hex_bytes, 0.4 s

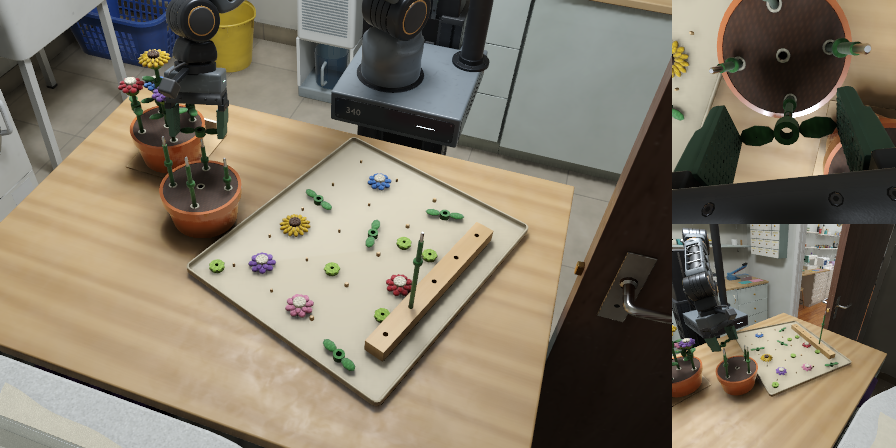R -230 725 945, -2 93 -36, -100 0 6, 73. Base. Camera 898, 1 71 70, 100 -2 0

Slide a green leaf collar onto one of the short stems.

7E47FE86980080080042F800800800
